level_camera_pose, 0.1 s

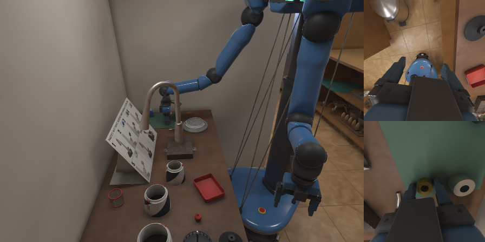R -131 757 1266, 0 100 0, -3 0 100, 50. L 345 634 473, 0 100 0, -93 0 36, 94. Base. Camera 780, -2 51 86, 100 4 0
R467689567500600500497500600050 L586658368500600500407500536094 B500500500

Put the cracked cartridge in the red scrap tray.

R468685567
